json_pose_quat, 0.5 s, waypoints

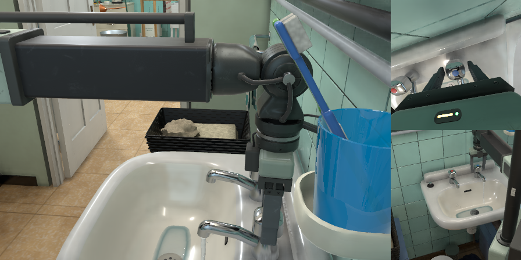R 577 547 128, 0 0 -100, 65 -76 0, 68. Camera 879 150 508, -72 57 -40, 62 78 0
{"arm": {"position": [0.577, 0.547, 0.128], "rotation": [0.000, -0.938, -0.346, 0.001], "gripper": 0.068}}

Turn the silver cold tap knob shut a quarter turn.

{"arm": {"position": [0.577, 0.547, 0.129], "gripper": 0.057}}
